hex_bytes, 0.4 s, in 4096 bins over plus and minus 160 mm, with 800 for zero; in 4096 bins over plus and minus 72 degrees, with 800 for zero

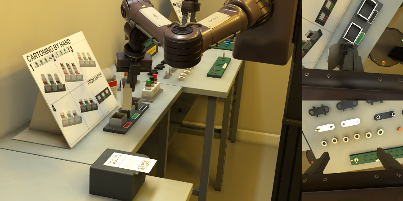R 194 398 2264, 0 100 0, 36 0 93, 110. L -38 482 1551, -6 95 30, 98 0 19, 0. Base. Camera 612, 2 32 95, 100 -6 0

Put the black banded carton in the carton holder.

800804802800800800000C3899697D7667FF9E1FFF800800800
